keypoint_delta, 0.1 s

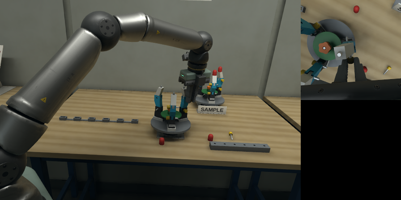R 167 314 814, -5 99 11, 90 0 44, 13. Base. Camera 465, 1 37 93, 100 -3 0

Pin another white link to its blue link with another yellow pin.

R497500505512500506489500495
